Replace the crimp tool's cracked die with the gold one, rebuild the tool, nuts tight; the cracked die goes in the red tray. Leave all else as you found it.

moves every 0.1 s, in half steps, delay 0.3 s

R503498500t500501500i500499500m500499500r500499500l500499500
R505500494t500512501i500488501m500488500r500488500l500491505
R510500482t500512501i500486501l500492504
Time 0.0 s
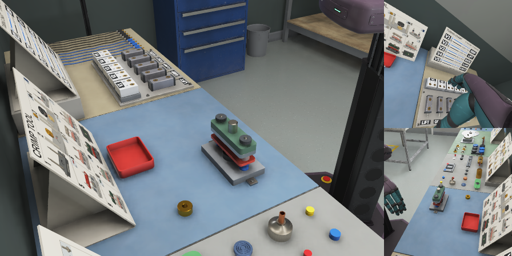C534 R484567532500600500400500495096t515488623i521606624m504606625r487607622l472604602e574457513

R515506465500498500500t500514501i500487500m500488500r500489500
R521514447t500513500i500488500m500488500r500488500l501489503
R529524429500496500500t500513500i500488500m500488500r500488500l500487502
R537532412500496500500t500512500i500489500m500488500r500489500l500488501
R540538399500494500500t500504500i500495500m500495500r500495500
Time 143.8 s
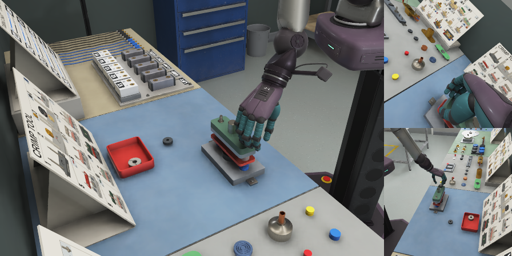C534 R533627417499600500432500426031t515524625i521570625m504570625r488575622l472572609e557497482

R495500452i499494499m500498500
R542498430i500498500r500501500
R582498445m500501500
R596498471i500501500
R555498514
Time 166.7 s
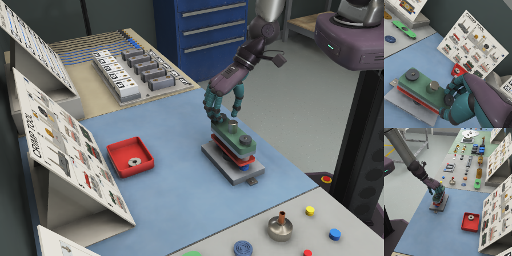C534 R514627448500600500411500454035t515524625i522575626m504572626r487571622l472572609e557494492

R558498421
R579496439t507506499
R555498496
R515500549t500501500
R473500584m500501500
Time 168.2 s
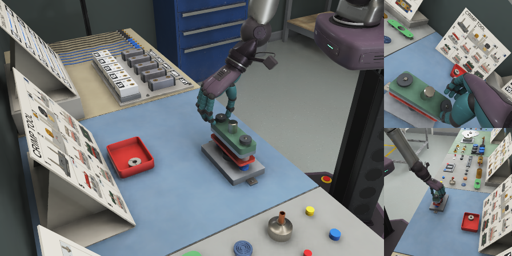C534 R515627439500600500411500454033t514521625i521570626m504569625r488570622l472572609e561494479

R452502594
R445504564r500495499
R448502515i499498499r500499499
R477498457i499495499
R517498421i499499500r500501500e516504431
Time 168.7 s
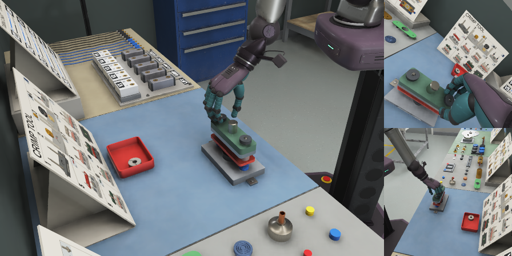C534 R515627448500600500411500454035t515524625i523575626m504572626r488571622l472572609e558494490

R560498419e530496428
R579496439t506507499e534490444
R555498496e516490488
R515500543t501501500e493494532
R472500561e477502552
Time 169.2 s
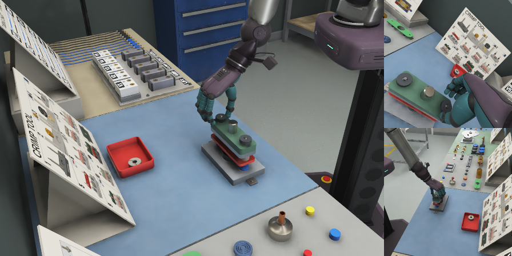C534 R515627439500600500411500455033t514521625i521570626m504570626r488570621l472572609e561494479

R455502553t500499500i501500500e475508545
R464504534r499496500e480510528
Re491506513
Rr500499500
Rr500501500
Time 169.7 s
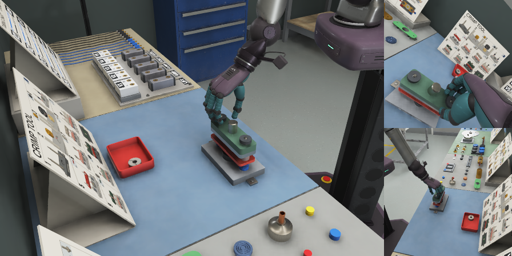C534 R516627444500600500411500454033t515524624i521570626m504573626r488571621l472572609e559494485

Rr500501500
R500498503
hold
R501498501500494500500
R503500500500462500500
R503500500499428499500
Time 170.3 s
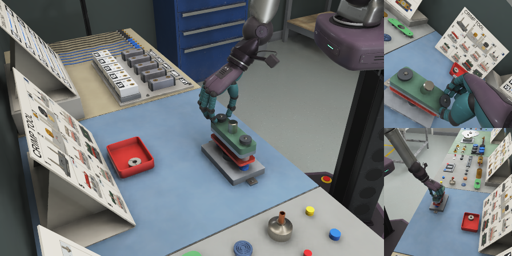C534 R513628446500600500411500455031t515524624i521570626m504570626r487570621l472572609e558494487

R500500503499400499500
R499498504497386500500
R497494506497392503500
R496492507497424503500
hold
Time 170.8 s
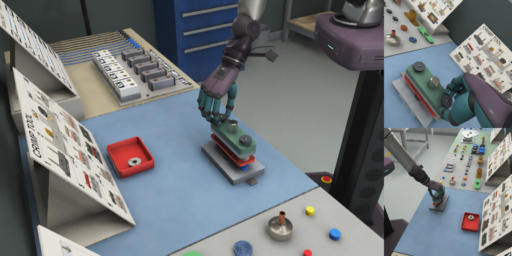C534 R514628445502600501443502418031t515524624i521570626m504570626r487570621l472572609e549502511

hold
hold
hold
R500502500t500502500i500497500m500497500r500498500l500498500
R500506500t500504500i500494500m500495500r500495500l500495500
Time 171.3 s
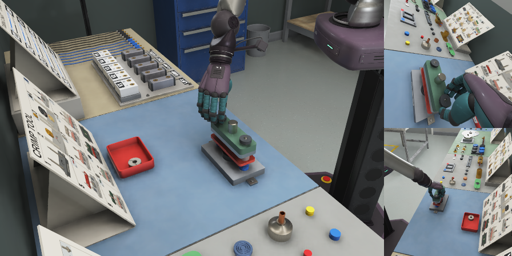C534 R513627446500600500473500404031t515524624i521570626m504570626r487570621l472572609e545513529

Ri500494500m500495500l500495500
Rt500499501i500498500m500494500r500495500l500495500
Rt499499500m500494500r500495500l500494500
Rt500507498i499494498m500498499r500493500l500493500
Rt502522493i499487496m500496497
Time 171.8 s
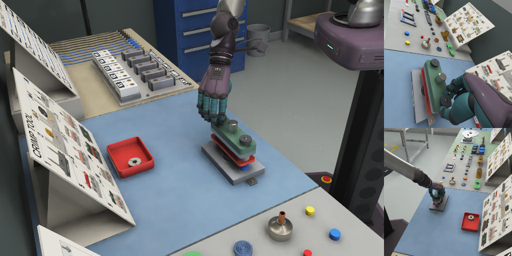C534 R513628446500600500473500404025t516525624i522566626m504565626r487566621l472567609e545514529

R503498503500502500500t503534487i499481494m500492496
R501498501500516500500t503532488
R501498501500532500500i499481493m501491496r500499500
R501498499500546500500t503531488i498480493m501490496
R501498499500550500500t504533486i498479492m501489496
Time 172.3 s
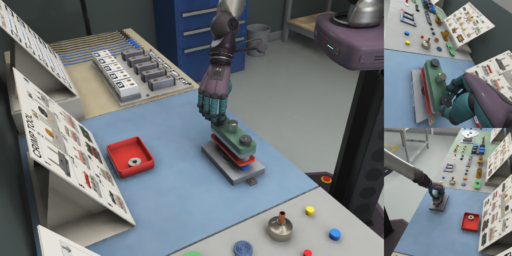C534 R513628446500600500471500404021t516528624i522565626m503563625r487558621l472560609e545514529

R503498500501552501500
R500498500501552501500t508535485i498479492m501489495
R500498500501552501500t510535485
R500498500500552503500
R500498500500552503500t513535485
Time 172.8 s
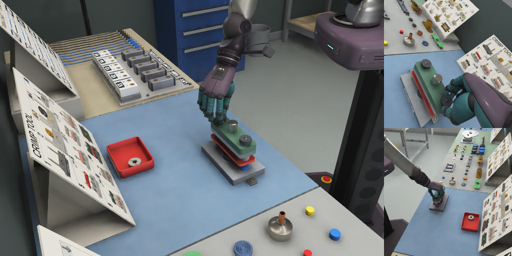C534 R514629446501600500440500420019t510529623i524562625m504563625r487558621l472560609e549502510

R500498500501552501500e535476402
R499498501501552501500t516535485i495481492m501488495
R499498501501550501500
R499496501500542500500
R500498503500532500500t517536484
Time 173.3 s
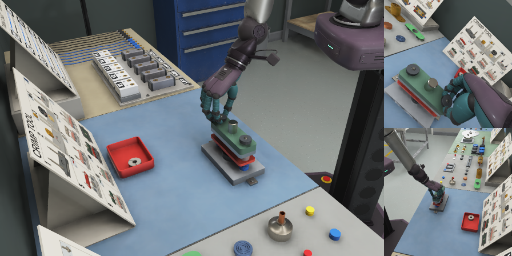C534 R514629445500600500415500447018t508529623i524561625m504564625r487558621l472560609e556496490

R503498500500522500500
R503498500500520500500
R503498500500518500500t518536484m500490496
R501498499500518500500
R501498499500518500500
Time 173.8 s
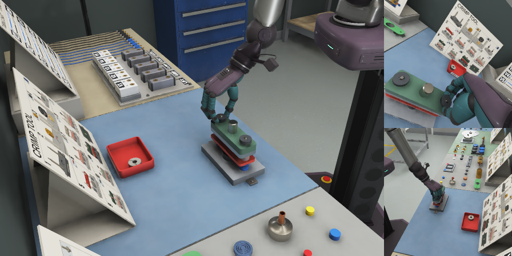C534 R513628446500600500406499467019t509529623i521563625m504562625r487558621l472560609e561494479

R501498499500518500500t519537483
R503498497500520500500
R503498497500518500500
R503498497501518499500
R503498497501518499500t520537483
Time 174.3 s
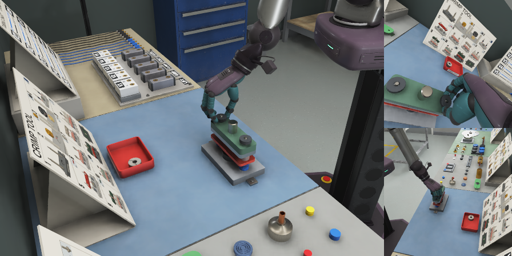C534 R513628446499600500403499478019t510528624i521563625m504562625r487558621l472560609e563494474

R501498501500496500500
hold
hold
hold
hold
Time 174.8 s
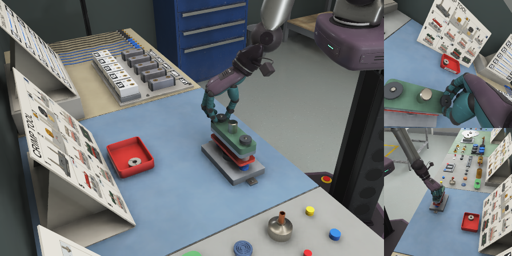C534 R513628446499600500401499484020t510528624i521563625m504562625r487558621l472560609e567494469

Rt513524492i499487496m500494498
R503496500t502504499i500498499m500499499
R504486501t500498500i500502500m500502500r500502500l500502500
R509474502t501496500i500504500m500504500r500504500l500504500
R514456505t502493500i500507500m500507500r500512500l500509500
R520440510t503483500i500519499m500519500r500518500l499520501
R526424516t503483500i500518500m500519500r500522500l498522500
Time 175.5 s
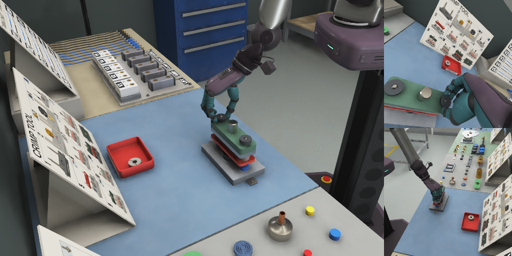C534 R513627446499600500402499481024t510526624i521566626m504564625r487559621l472561609e567493472

R532414518t502489500i500511500m500513500r500516500l500516499
R535414518t501497500l502507499
R532424515
R526442513
R520460510
